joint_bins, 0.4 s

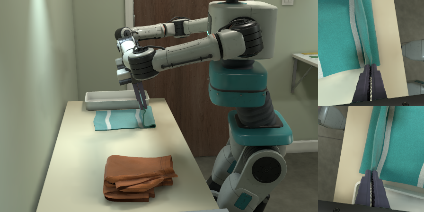R joints 73 52 -78 92 -87 98 -63, 430 -278 855, -26 8 -96, 95 22 -23, 4. L joints 76 7 -84 84 -90 86 -4, 390 -73 854, -21 -18 -96, -96 -16 24, 4. Torso joints 344. Base. Camera 230 1459 1344, 6 -95 -30, -100 -6 0

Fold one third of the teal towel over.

122 167 136 186 125 110 146 5 135 128 121 174 109 126 177 6 128 128 128 128
